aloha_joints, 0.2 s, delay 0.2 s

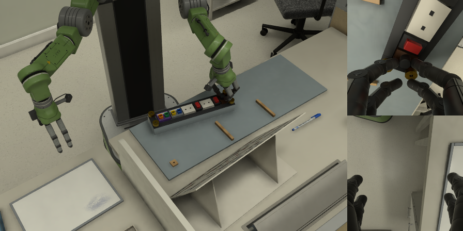R joints 35 -27 93 33 138 122 88, 407 -428 92, 0 0 -100, 97 25 0, 126, tips 18 -74 147, 18 74 147, -18 74 147, -18 -74 147. L joints -8 -26 79 48 40 -139 81, 443 202 77, -10 24 -97, -92 -39 0, 17, tips 18 16 147, 18 -17 146, -18 -12 146, -18 11 146. Torso joints 683. Base. Camera 1370 -361 1129, -63 24 -74, 37 93 -2
[-0.141, -0.446, 1.381, 0.832, 0.697, -2.433, 1.416, 0.14, 0.018, 0.016, 0.147, 0.018, -0.017, 0.146, -0.018, -0.012, 0.146, -0.018, 0.011, 0.146, 0.616, -0.477, 1.628, 0.570, 2.411, 2.128, 1.535, 1.00, 0.018, -0.074, 0.147, 0.018, 0.074, 0.147, -0.018, 0.074, 0.147, -0.018, -0.074, 0.147, 0.683, 0.000, 0.000, 0.000]

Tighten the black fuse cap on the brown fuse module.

[-0.159, -0.499, 1.272, 1.060, 0.587, -2.327, 0.852, 0.00, 0.018, 0.007, 0.143, 0.018, -0.004, 0.141, -0.018, 0.002, 0.140, -0.018, -0.002, 0.141, 0.617, -0.478, 1.629, 0.570, 2.411, 2.129, 1.534, 1.00, 0.018, -0.074, 0.147, 0.018, 0.074, 0.147, -0.018, 0.074, 0.147, -0.018, -0.074, 0.147, 0.683, 0.000, 0.000, 0.000]
